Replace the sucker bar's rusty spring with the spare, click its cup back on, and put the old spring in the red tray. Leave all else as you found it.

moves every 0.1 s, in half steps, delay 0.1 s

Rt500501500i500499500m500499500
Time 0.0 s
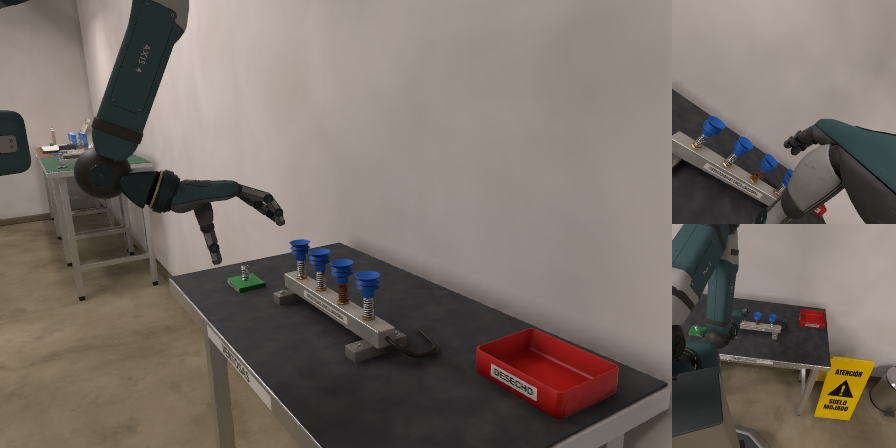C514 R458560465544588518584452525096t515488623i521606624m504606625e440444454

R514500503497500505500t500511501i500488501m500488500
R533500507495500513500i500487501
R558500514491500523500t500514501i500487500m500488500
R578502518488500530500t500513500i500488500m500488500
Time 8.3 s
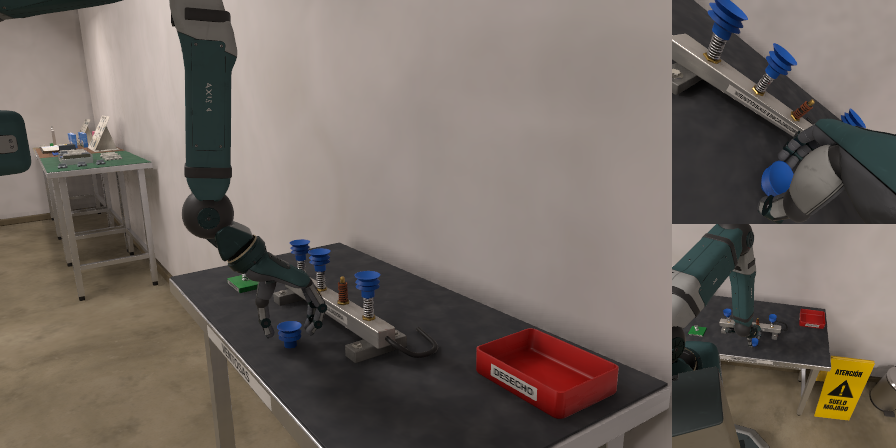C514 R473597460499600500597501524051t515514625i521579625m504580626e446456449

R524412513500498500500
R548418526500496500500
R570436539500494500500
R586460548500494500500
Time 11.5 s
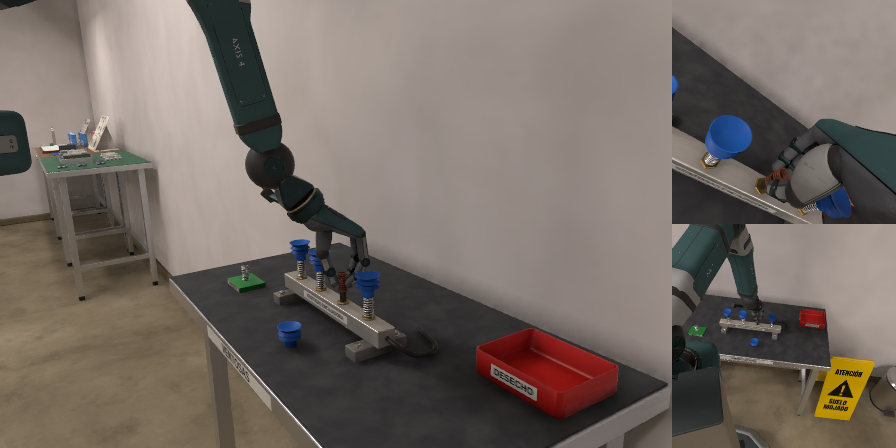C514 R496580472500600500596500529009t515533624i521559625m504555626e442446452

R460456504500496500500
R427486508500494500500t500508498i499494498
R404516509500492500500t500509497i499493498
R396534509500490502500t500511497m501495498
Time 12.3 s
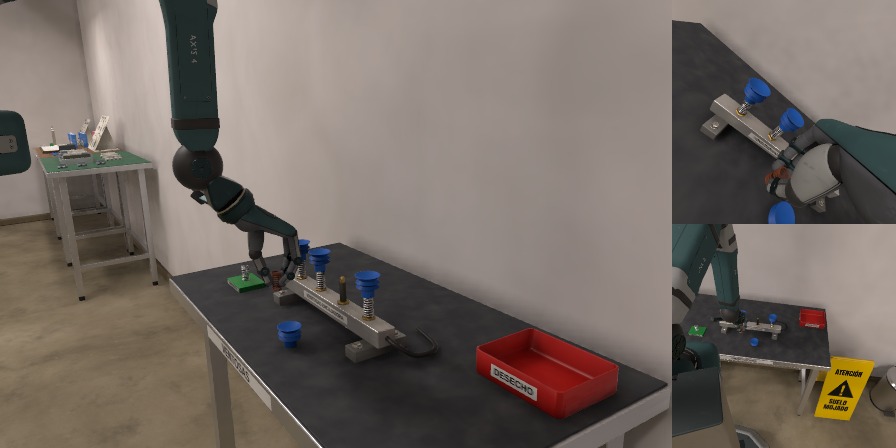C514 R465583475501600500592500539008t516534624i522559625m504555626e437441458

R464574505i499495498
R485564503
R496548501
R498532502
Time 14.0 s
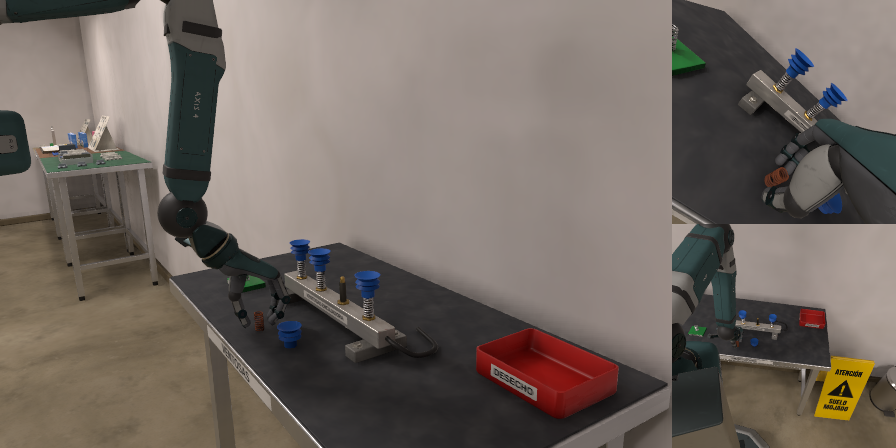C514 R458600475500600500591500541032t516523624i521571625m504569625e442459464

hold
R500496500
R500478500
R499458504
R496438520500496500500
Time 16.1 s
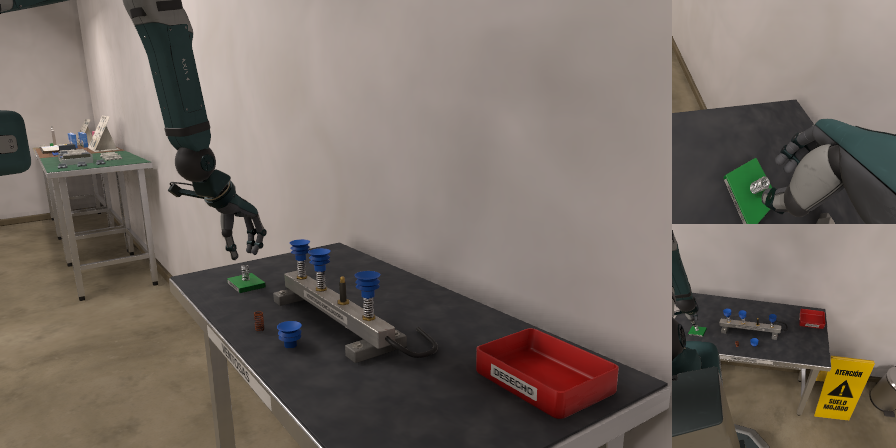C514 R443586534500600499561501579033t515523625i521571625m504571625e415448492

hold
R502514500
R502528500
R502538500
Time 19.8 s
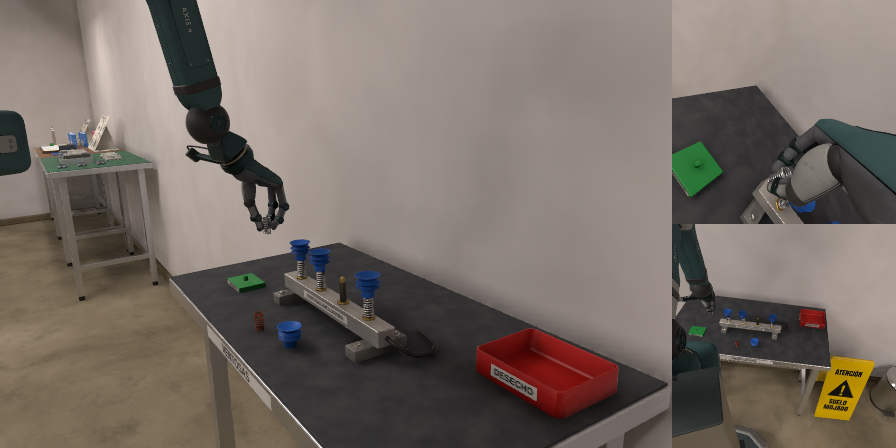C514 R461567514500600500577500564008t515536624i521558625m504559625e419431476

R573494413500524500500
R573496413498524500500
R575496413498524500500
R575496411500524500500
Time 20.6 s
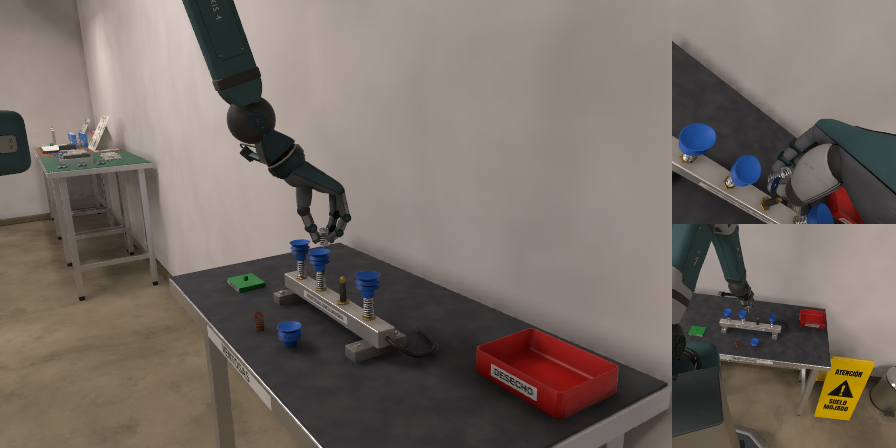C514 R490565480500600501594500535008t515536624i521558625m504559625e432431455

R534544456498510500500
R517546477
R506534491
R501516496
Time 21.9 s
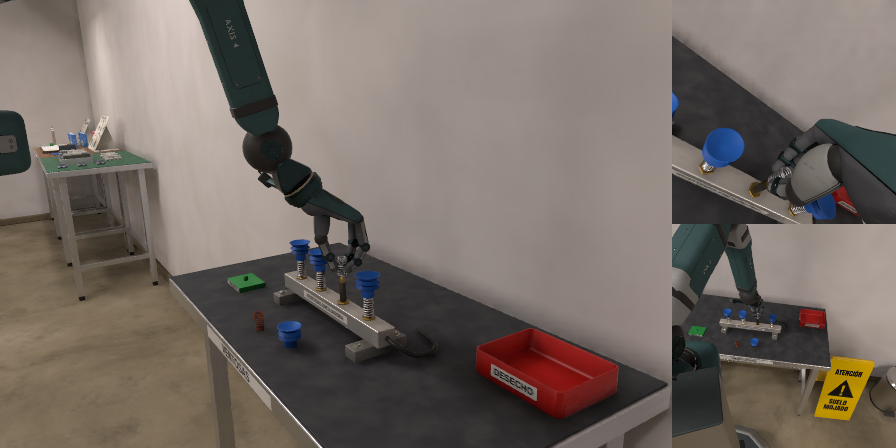C514 R495576473500600500596500529008t515536624i521558625m504559625e439441452

R502512500
R500512500
R500512500
R500510500
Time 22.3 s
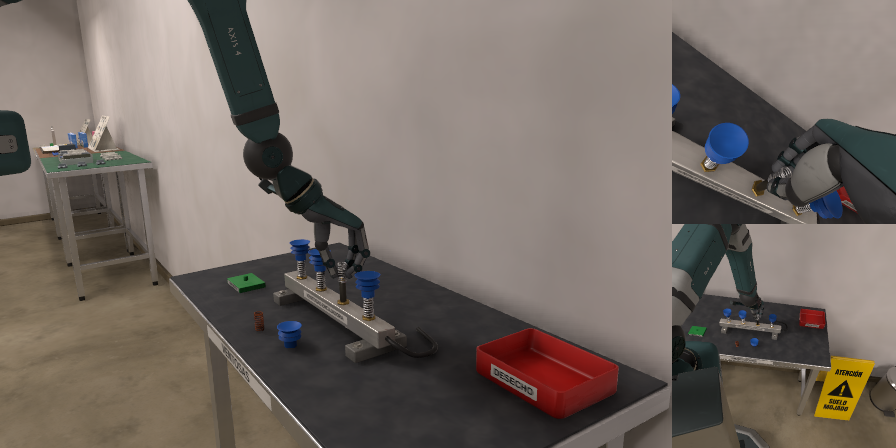C514 R495579473500600500596500529008t515536624i521558625m504559625e440443452

R500510500
R500512500
R500512500
R500512500
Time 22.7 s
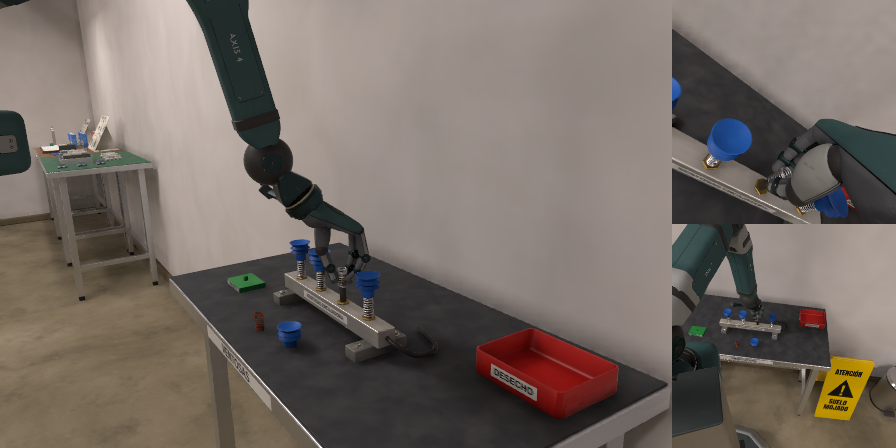C514 R496581473500600500596500529008t515536624i521558625m504559625e441445452

R500512500t500512497
R500512500
R500512500
R500512500
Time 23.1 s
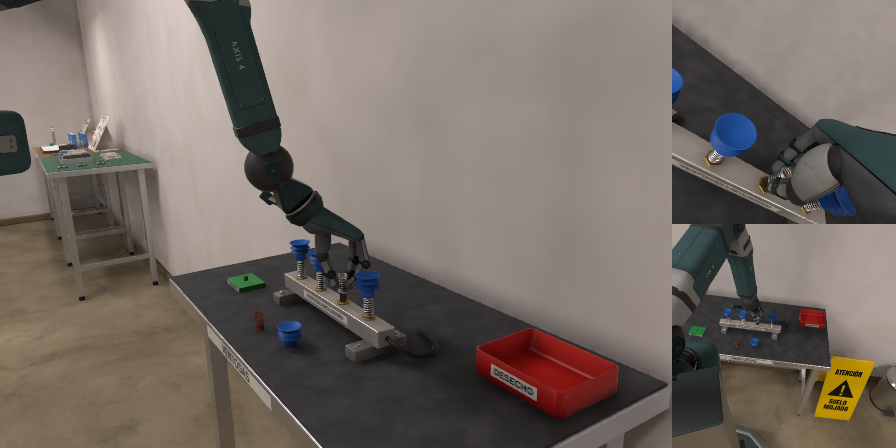C514 R496583473500600500596500529008t514536625i521558625m504559625e442447452

R500512500
R500510500
R500510500
R500508500
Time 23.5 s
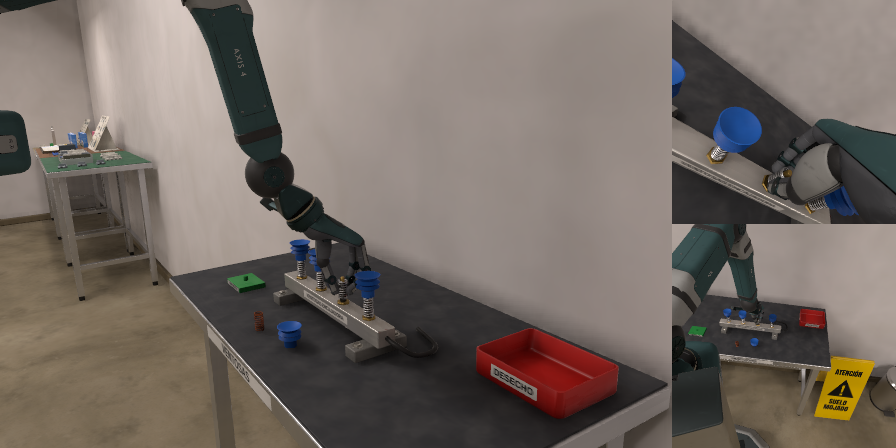C514 R496586473500600500596500529008t514536625i521558625m504559625e443450453

hold
hold
Rt501511496i500493497
Rt501505498i500497499m500498499
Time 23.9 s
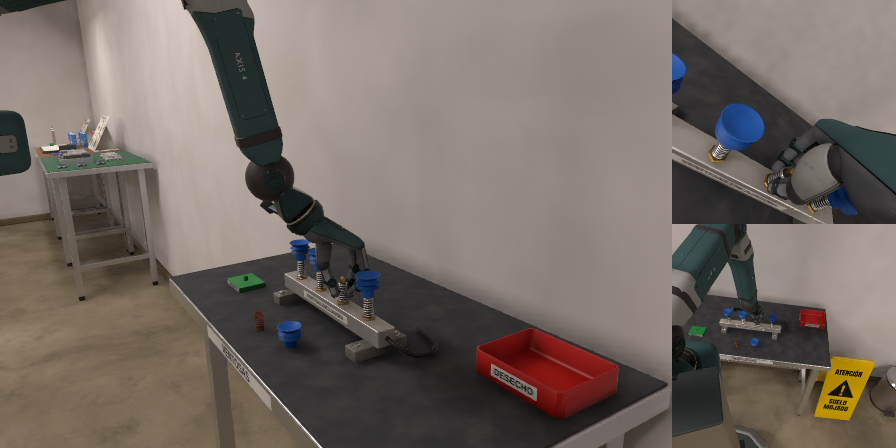C514 R496587473500600500596500529008t514536625i521558625m504559625e443451453

Rt500499500i500501500m500501500
Rt500497500i499503500m500503500
Rt500496500i500505500m500505500
Rt500487500i500513500m500509500
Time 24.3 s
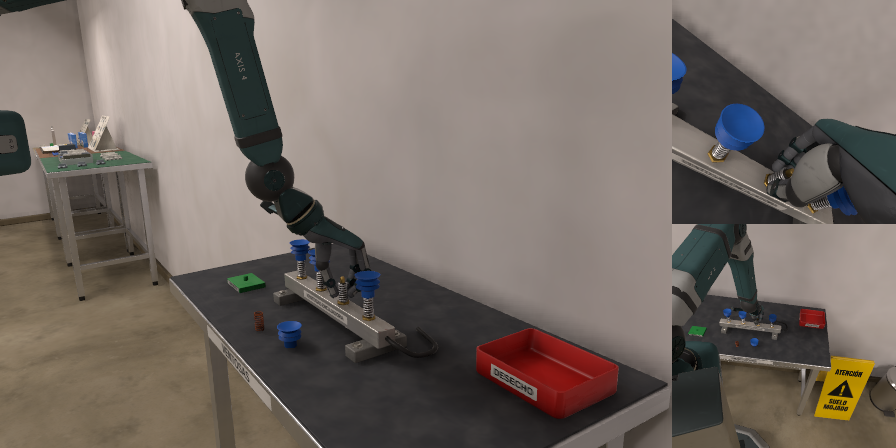C514 R496587473500600500596500529012t514533625i521560625m504561625e443450453

Rt501480499i500520500m500520500
Rt501484499i500515500m500514500
Rm500510500
Rt500497500
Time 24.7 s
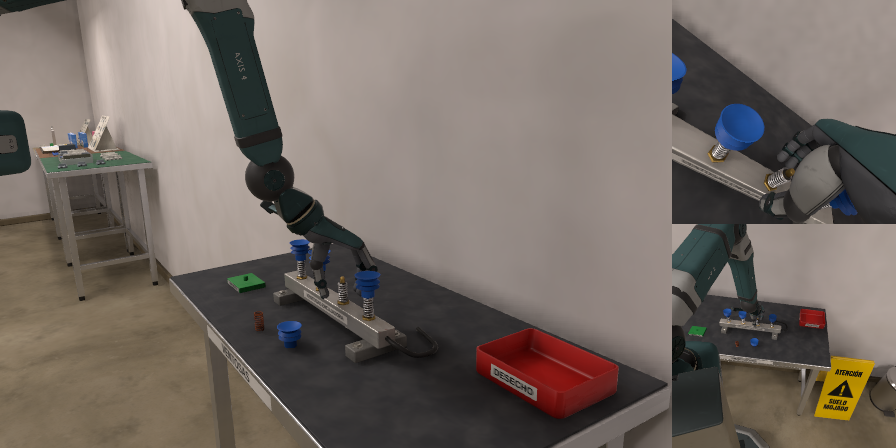C514 R496587473500600500596500529048t515515624i521578625m504578625e443450453

hold
hold
hold
R500484500
R498460500
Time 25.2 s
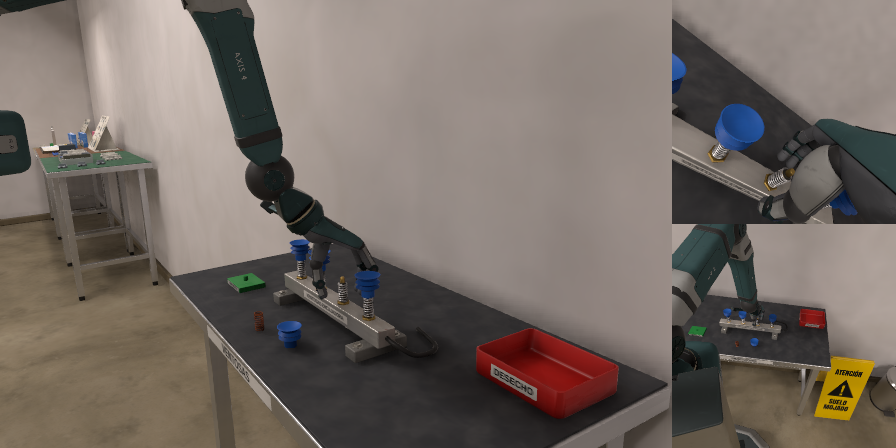C514 R496587473500600500596500529051t515514624i521579625m504580625e443450453

R485444493
R465442481500502500500
R442470466500504500500
R424506454500506500500
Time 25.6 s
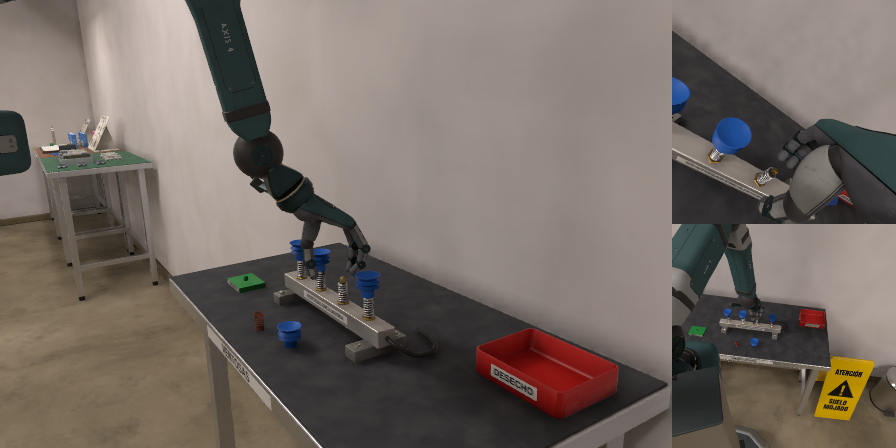C514 R491576470501600500596499528051t515514624i521579625m504580625e439441451

R418538451500506502500
R426554454500506502500
R448558467
R473552482500502500500
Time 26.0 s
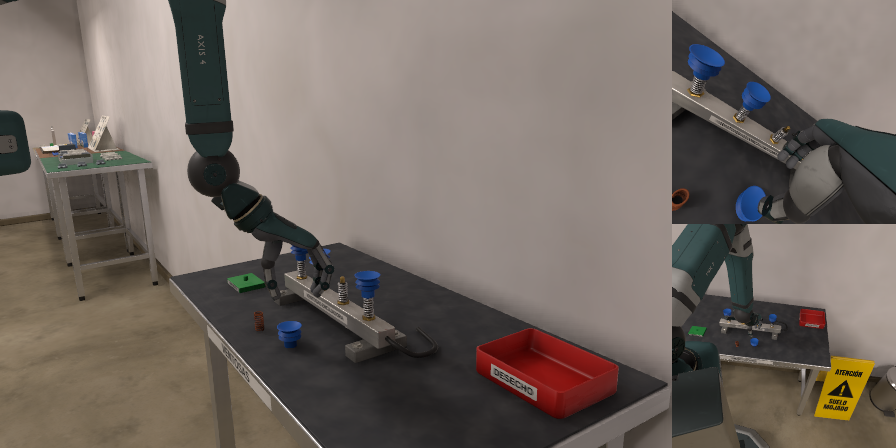C514 R475584461500600500597500524051t515514624i521579625m504580625e441442448

R493536494
hold
hold
hold
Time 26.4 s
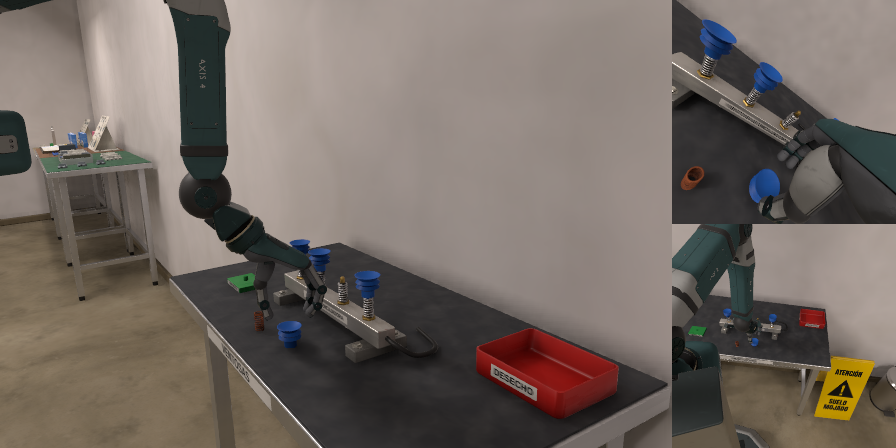C514 R474590460500600500597500524051t515514624i521579625m504580625e444449448

R498516498
R498534500
R500542500
R500538500
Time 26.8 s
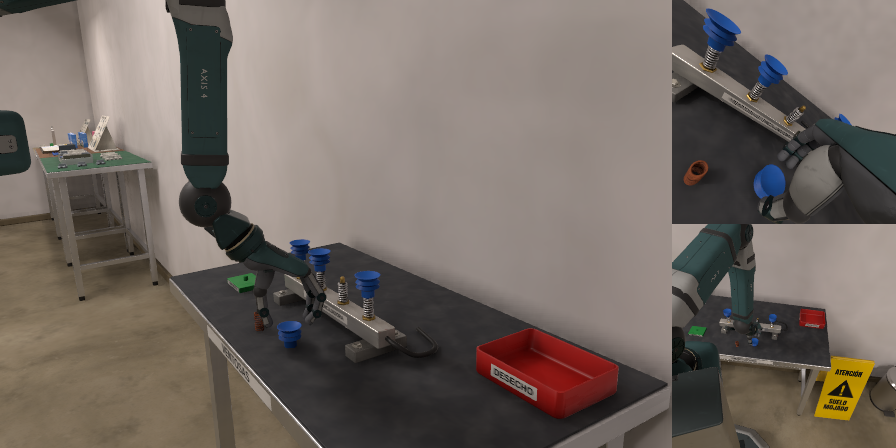C514 R473594459500600500597500524051t515514624i521579625m504580625e445452448

R500522500
R500508500
hold
hold
Rt500506500i500495500m501495500
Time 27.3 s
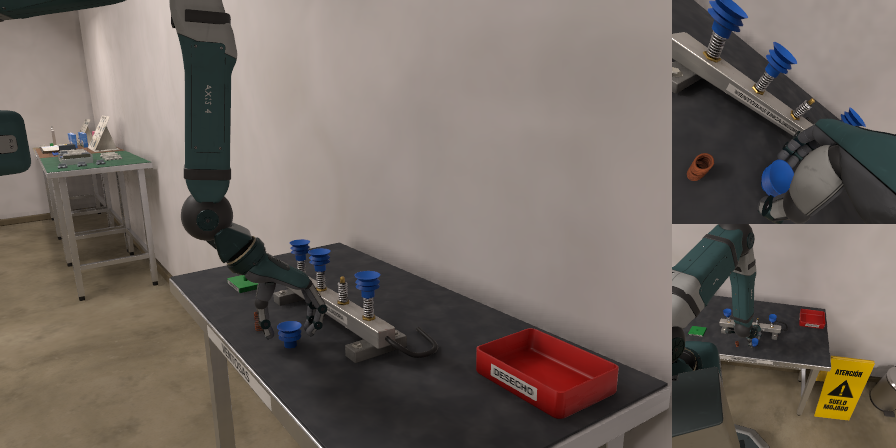C514 R473598459500600500597500524051t515514624i521579625m504580625e446458449

hold
Ri500495500m500495500
Rt500504500i500495500m500495500
Rt500504500i500495500m500495500
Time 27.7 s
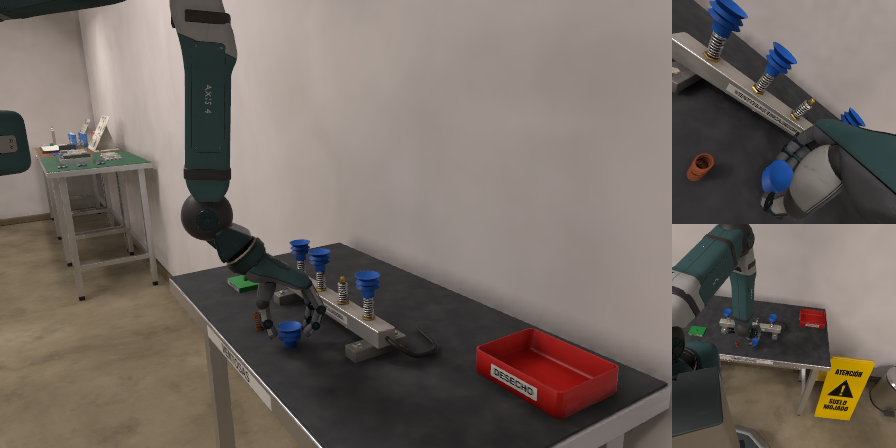C514 R473598459500600500597500524040t515519624i521574625m504574625e446458449

Rt500504500i500495500m500495500
Rt500501500i500498500m500495500
Rm500499500
Rt501511498i500493498m500498499
Rt502521495i499487497m500495498
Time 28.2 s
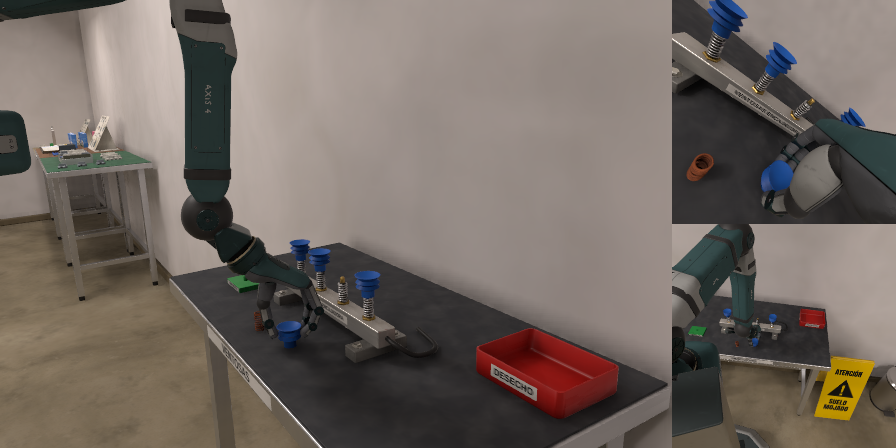C514 R473598459500600500597500524035t515520625i521570626m504570626e446457449

R500496500t502527492i499484495m500492497
R500478500i499484495
R504458501t502525493i499482495m501490497
R518436510500498500500
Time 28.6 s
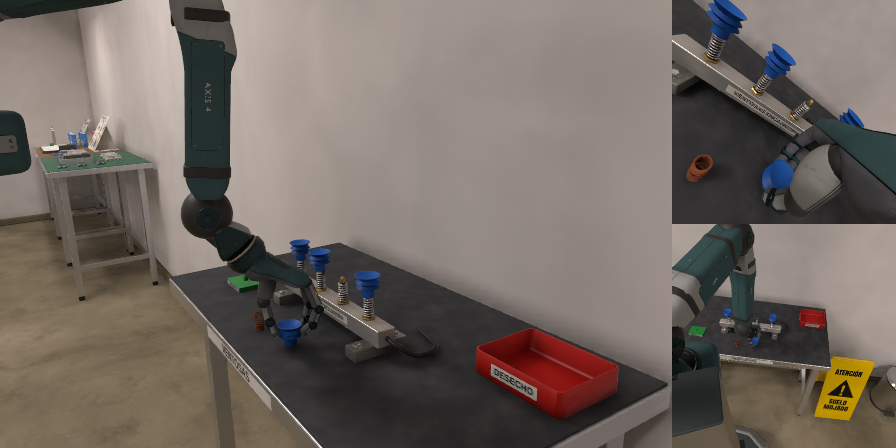C514 R473597459500600500597500524031t515524624i521569625m504570625e446456449

R536422522
R557424532500496500500t503526492m500491497
R570432539500496500500
R573440541500494500500
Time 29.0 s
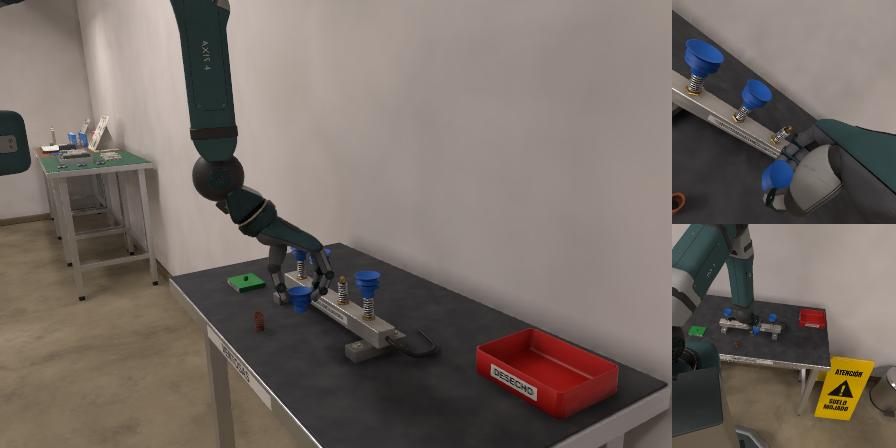C514 R480582463500600500597500525031t515523624i521569625m504569625e441443449

R569446541
R555468532500496500500
R536490522
R518502512
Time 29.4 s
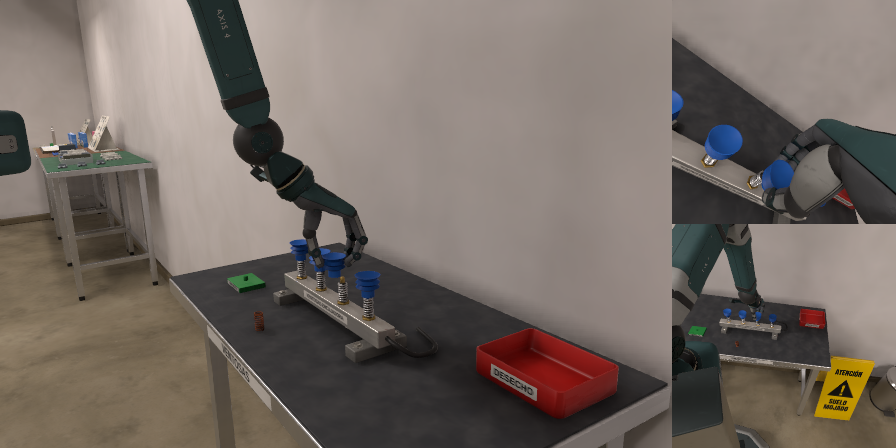C514 R494572471500600500596500528031t515523624i521569625m503569625e438437450

hold
hold
hold
R500502500
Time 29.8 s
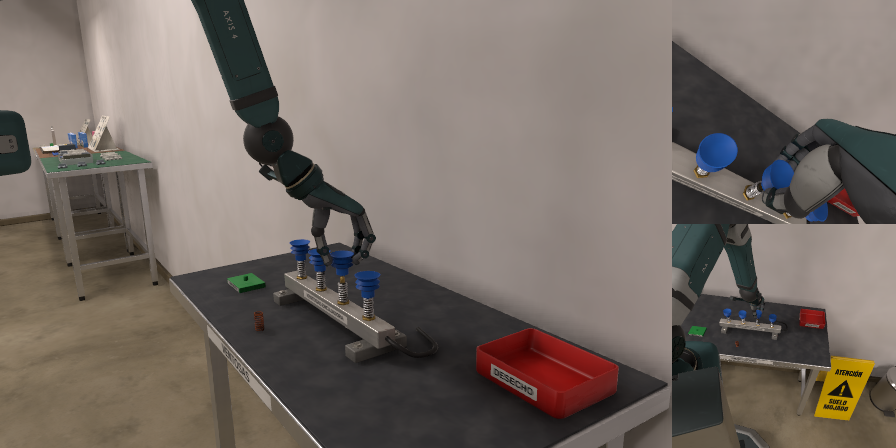C514 R496572472500600500596500529031t515523624i521569625m503569625e438438451

R500506500
R500508500
R500510500
R500510500t502525492m501491497
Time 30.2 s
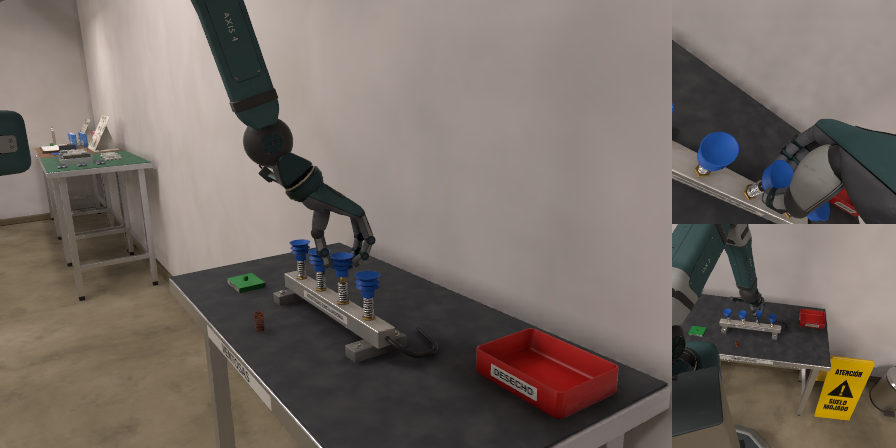C514 R496573472500600500596500529031t515523624i521569625m503569625e438439451

R500512500
R500512500
R500512500
R500512500
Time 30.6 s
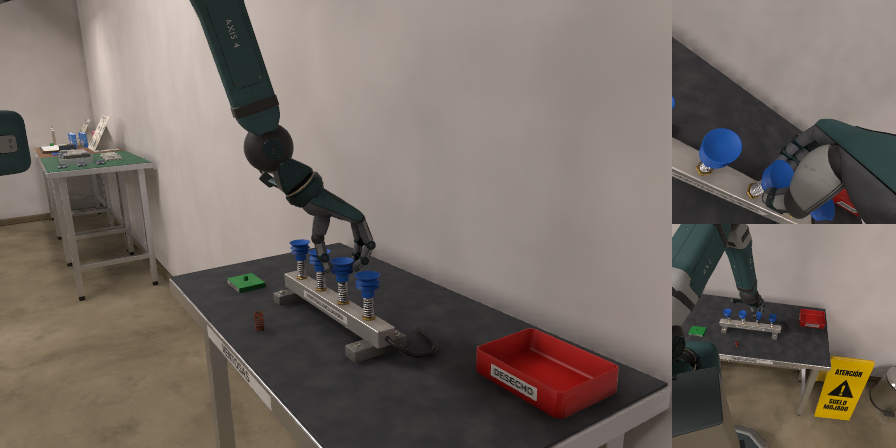C514 R496576472500600500596500529031t515523624i521569625m504569625e439441451

R500514500
R500514500
R502500500
R500500500
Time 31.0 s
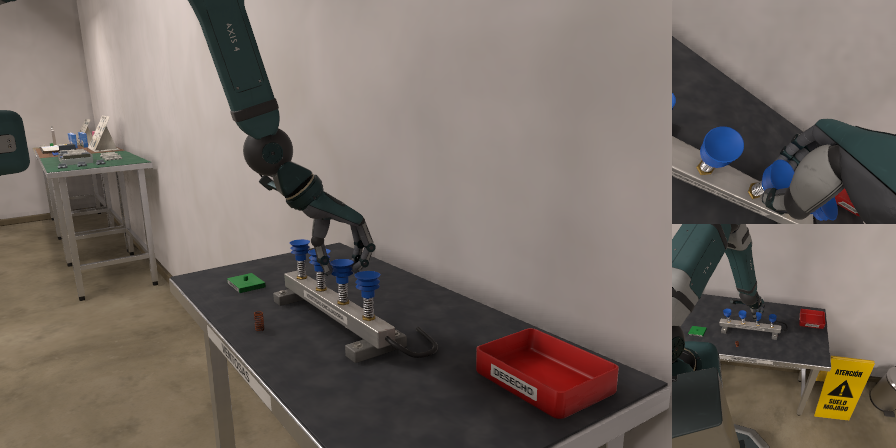C514 R496577473501600500596499529030t515523624i521568625m504568625e440442452

hold
hold
hold
hold
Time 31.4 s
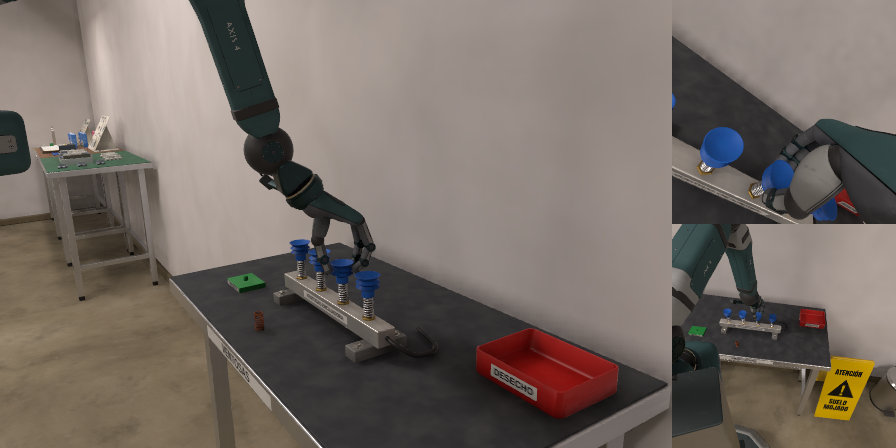C514 R496576473500600500596500529031t515523624i521568625m504569625e440442452

R500498498
R500496498
Rt501526492
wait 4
R500500500t500513497i500492498m501496499
R500502500t500499500i500499500m500499500
Rt500498500i500502500m500502500
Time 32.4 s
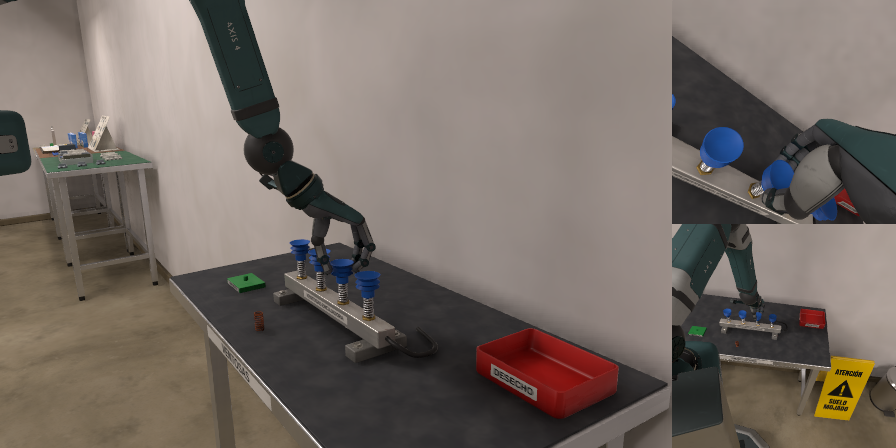C514 R496576473500600500596500529031t515522624i521569625m504569625e440441451

R500498500t500496500i500504500m500504500
R500476500t500491500i500511500m500510500
R494454499t500490500i499513500m500512500
R461456502500498500500t500494500i500508500m500508500
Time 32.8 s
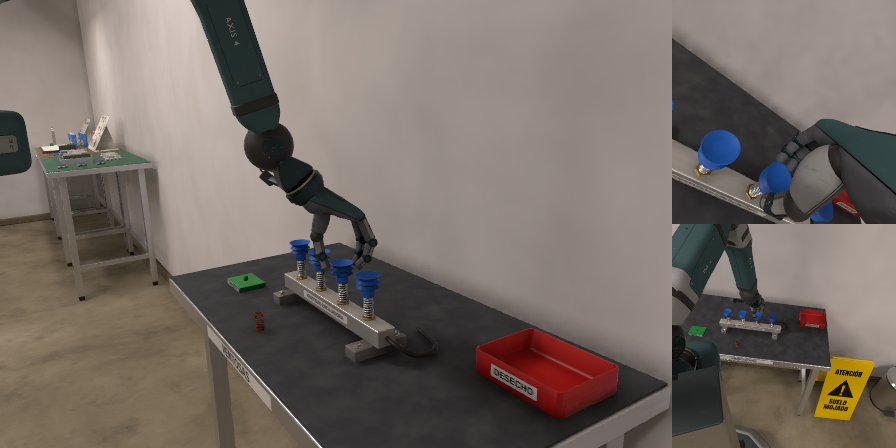C514 R496573473500600500596500529045t515516624i522576626m504576625e439440451

R427474506500494500500
R402502509500490502500
R394526509500490502500
R394540511500490500500
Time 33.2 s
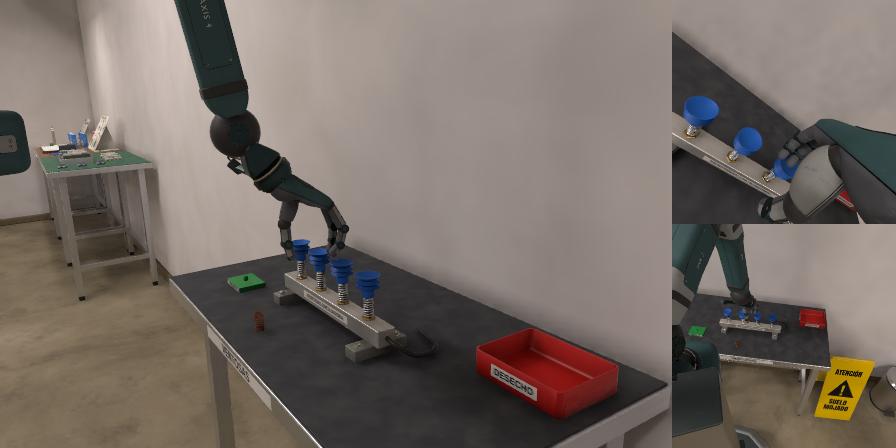C514 R481570473500600500594500533055t515512624i521582625m504581625e434432452

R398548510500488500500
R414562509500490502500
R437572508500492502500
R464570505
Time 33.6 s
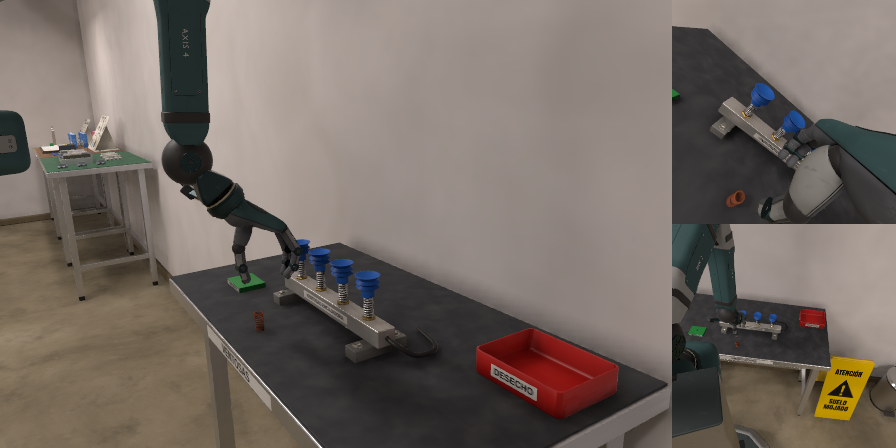C514 R462581475500600500592500540055t515512624i521582625m504581625e435438459

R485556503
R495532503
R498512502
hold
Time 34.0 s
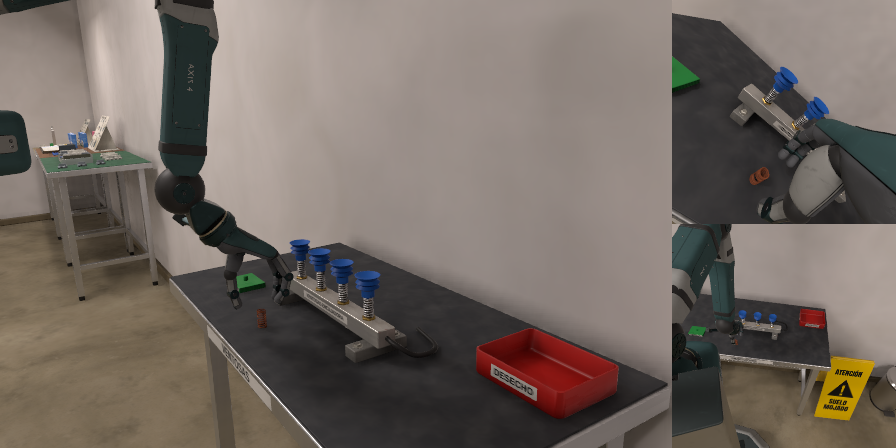C514 R458591475500600500591500541055t515512624i521582625m504581625e439450462

hold
hold
R506500522504496493500t500506500i500495500m500495500
R510502543507490487500
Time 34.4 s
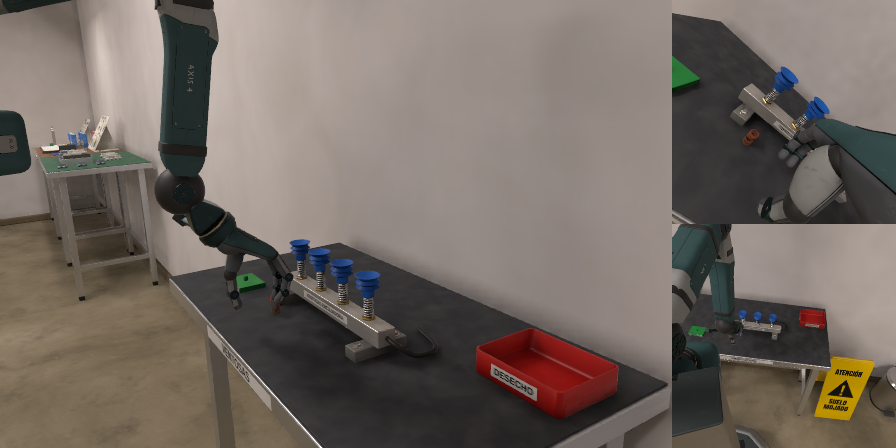C514 R459591476500600500591500541055t515512624i521582625m504581625e439450462

R513504564510486482500t500506500i500495500m500495500
R515508575511484478500t500504500i500495500m500495500
R512520562510488482500t500503500i500495500m500495500
R508534542509492487500t500503500
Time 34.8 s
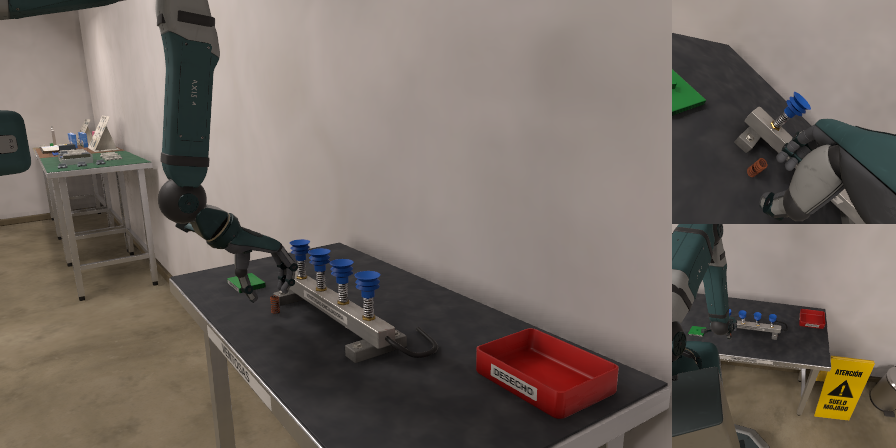C514 R462592489513599507585485550041t515518624i521575626m504575625e438455469

R502542521t500501500m500499500
R500538508t500507499i499495499m500498499
R500524502t500501500i500498500m500499500
Rt500505499i500496499m500498499
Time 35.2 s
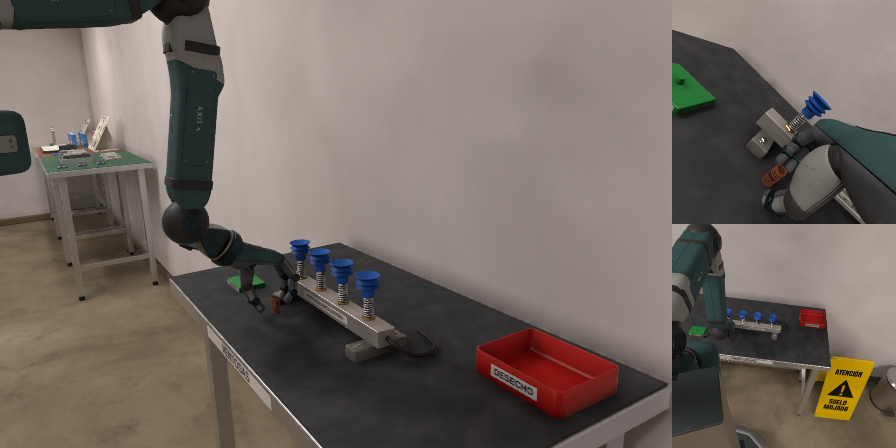C514 R463600493517598510584480551033t515523624i521570625m504571625e438465473

Rt500498501i500502501m500501501
Ri500502500
Rt500498501
R499500504
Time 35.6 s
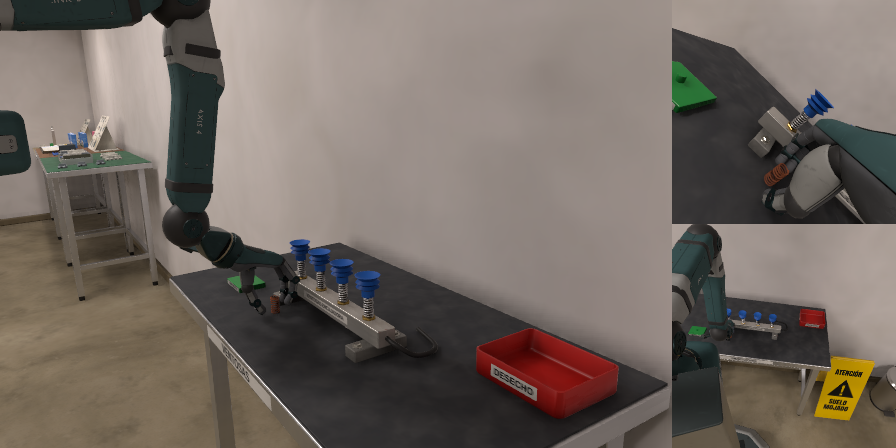C514 R463600493517598510584480551035t515522624i521571625m504572626e438466473

R500500508500498500500
hold
hold
hold
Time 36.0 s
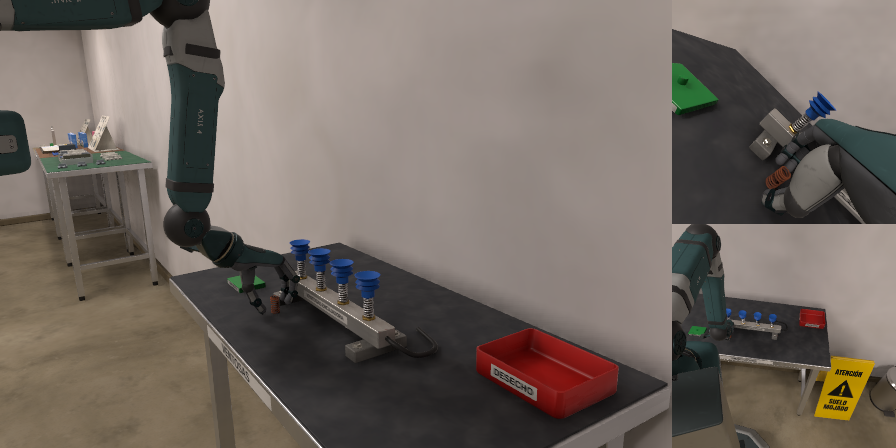C514 R463600494517598510583480552035t515522625i521571625m504572626e438466474

Rt500506500i500496500m500494500
hold
Rt500506500i500496501m500494500
Rt500505500i500496501m500494500
Rt500505500i500495500m500494500
